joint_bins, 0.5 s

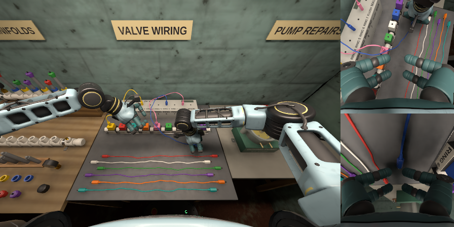R joints 82 25 -107 100 76 -97 85, 402 -149 33, -5 -43 -90, 99 -11 -1, 16, tips 19 -17 109, 19 16 109, -19 16 109, -19 -17 109. L joints 95 66 -98 123 103 -52 67, 435 113 189, 16 -57 -81, -97 -26 0, 23, tips 19 20 109, 19 -19 109, -19 -19 109, -19 19 109. Torso joints 693. Base. Head 0 49. Camera 132 1 590, 66 0 -75, 0 -100 0

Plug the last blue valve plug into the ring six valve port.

116 120 124 112 120 136 130 39 128 128 128 128 128 128 128 128 128 128 128 128 128 128 128 128 128 128 128 52 128 128 128 128 128 128 128 128 128 128 128 128 128 128 128 128 128 128
